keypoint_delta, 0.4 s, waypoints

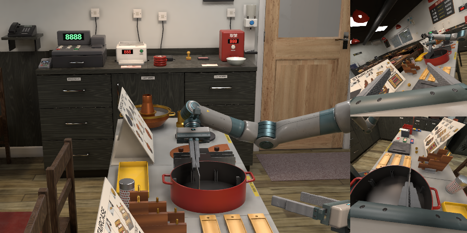R 74 703 1750, 5 61 -79, -100 0 -6, 2. L 297 564 1175, -71 7 70, 69 24 68, 128. Base. Camera 829, 0 28 96, 100 0 0

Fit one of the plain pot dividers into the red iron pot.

R500540500495501499504501500 L500500500500500499500500500 B500500500
